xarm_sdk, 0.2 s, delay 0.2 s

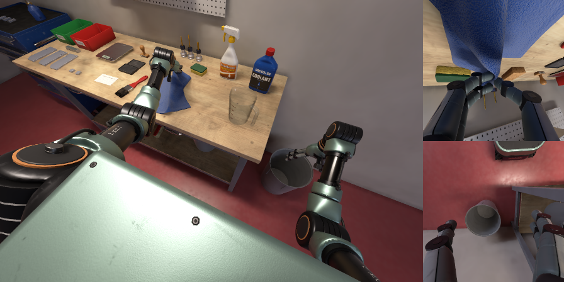R 544 -237 860, 0 0 -100, 0 100 0, 126, tips 0 -75 146, 12 74 147, -12 74 147. L 751 564 987, 64 36 -67, -33 93 18, 0, tips 0 9 144, 12 -9 146, -12 -7 145. Camera 117 31 1489, 48 23 -85, 43 -90 0
right.set_servo_cartesian([544.0, -237.4, 859.7, -179.9, -0.1, 180.0])
right.set_gripper_position(850)
right.move_thumb(0.0, -74.9, 145.6)
right.move_index(11.5, 73.6, 146.7)
right.move_middle(-11.5, 73.6, 146.7)
left.set_servo_cartesian([750.6, 564.1, 986.6, 164.9, 45.7, -171.2])
left.set_gripper_position(0)
left.move_thumb(0.0, 9.0, 144.1)
left.move_index(11.5, -8.7, 145.6)
left.move_middle(-11.5, -7.4, 145.1)

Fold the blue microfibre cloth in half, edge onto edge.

right.set_servo_cartesian([544.0, -237.2, 859.6, -179.9, -0.1, 180.0])
left.set_servo_cartesian([749.1, 606.3, 949.8, 160.0, 49.4, -172.2])
left.move_thumb(0.0, 6.0, 143.1)
left.move_index(11.5, -6.2, 144.6)
left.move_middle(-11.5, -5.6, 145.1)
